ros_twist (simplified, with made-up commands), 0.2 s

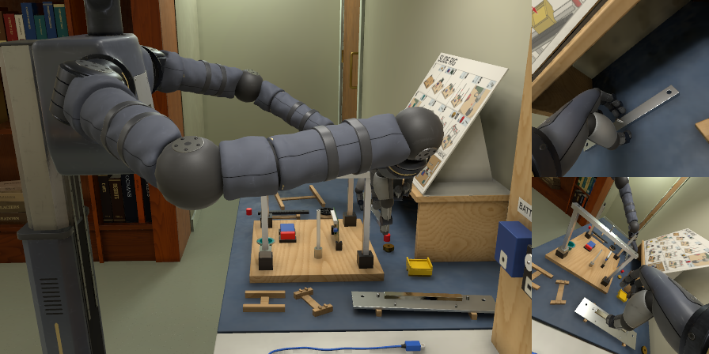R 568 -281 1023, 1 17 -99, 4 98 17, 41, tips 15 8 125, 15 86 126, 6 43 74, -10 40 66, -22 39 59. L 673 245 835, 0 0 -100, -100 -5 0, 35, tips 15 -22 125, 24 -71 125, 6 -72 126, -10 -40 66, -21 -39 59. Base. Camera 362 -1112 1362, 1 95 -30, 100 -2 -2

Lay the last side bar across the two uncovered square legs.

right_twist: {linear: {x: 0.000, y: 0.000, z: 0.000}, angular: {x: 0.00, y: 0.00, z: 0.00}}
right_gripper: {position: 0.041}
right_thumb: {thumb_x: 0.000, thumb_y: 0.000, thumb_z: 0.000}
right_index: {index_x: 0.000, index_y: 0.000, index_z: 0.000}
right_middle: {middle_x: 0.000, middle_y: 0.000, middle_z: 0.000}
right_ring: {ring_x: 0.000, ring_y: 0.000, ring_z: 0.000}
right_little: {little_x: 0.000, little_y: 0.000, little_z: 0.000}
left_twist: {linear: {x: 0.000, y: -0.002, z: 0.001}, angular: {x: 0.00, y: 0.00, z: 0.00}}
left_gripper: {position: 0.027}
left_thumb: {thumb_x: 0.001, thumb_y: -0.028, thumb_z: 0.000}
left_index: {index_x: 0.000, index_y: 0.025, index_z: -0.003}
left_middle: {middle_x: 0.000, middle_y: 0.030, middle_z: 0.000}
left_ring: {ring_x: 0.000, ring_y: 0.000, ring_z: 0.000}
left_little: {little_x: 0.000, little_y: 0.000, little_z: 0.000}
cmd_vel: {linear: {x: 0.000, y: 0.000}, angular: {z: 0.00}}
